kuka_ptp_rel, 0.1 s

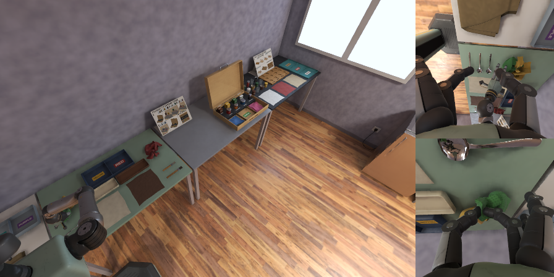R joints 72 10 -103 74 -55 -35 54, 619 0 104, 42 3 -90, -7 100 0, 0, tips 0 -12 144, 23 78 145, 0 4 142, -23 79 145. L joints 115 50 -113 112 -73 17 -29, 498 237 352, 0 -14 -99, 100 0 0, 40, tips 0 30 145, 23 -103 129, 0 -28 147, -23 -102 129. Torso joints 892. Base. Camera -499 -491 1618, 49 -43 -76, -67 -74 -1

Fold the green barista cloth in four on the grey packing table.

R: PTP_REL {A1 1.12, A2 0.53, A3 1.01, A4 1.64, A5 -2.55, A6 0.87, A7 0.36}
L: GRIP(40.2)
